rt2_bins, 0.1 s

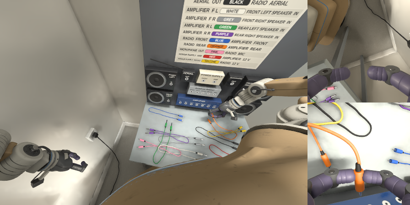R 254 -545 109, 22 34 -91, 43 81 41, 6, tips 0 -11 129, 0 11 129. L 317 216 175, 11 -17 -98, 84 54 0, 21, tips 0 19 130, 0 -19 131. Base. Head -26 50. Camera 85 -35 713, 57 -28 -77, -43 -90 0

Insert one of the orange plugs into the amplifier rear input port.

0 139 133 126 137 124 113 255 128 128 128 128 128 128 128 128 128 128 128 128 212 128 128 128 128 128 128 128 128 128 128 128
